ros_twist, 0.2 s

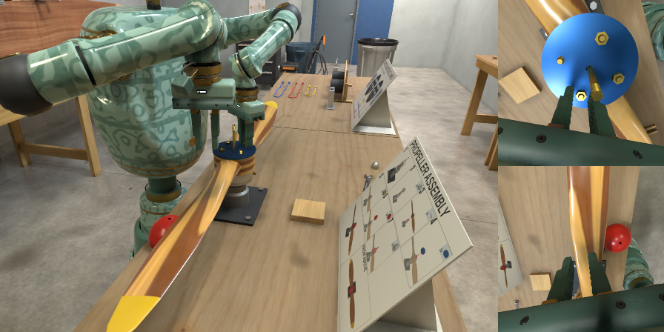R 388 -321 1168, 0 0 -100, -93 -36 0, 21. L 340 -35 1056, 0 0 -100, -86 51 0, 21. Base. Camera 726 -871 1433, -37 82 -44, 91 41 0

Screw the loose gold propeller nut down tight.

right_twist: {linear: {x: 0.000, y: 0.000, z: 0.000}, angular: {x: 0.00, y: 0.00, z: 0.00}}
right_gripper: {position: 0.021}
left_twist: {linear: {x: 0.001, y: 0.000, z: -0.002}, angular: {x: 0.01, y: 0.01, z: 2.22}}
left_gripper: {position: 0.021}
cmd_vel: {linear: {x: 0.000, y: 0.000}, angular: {z: 0.00}}
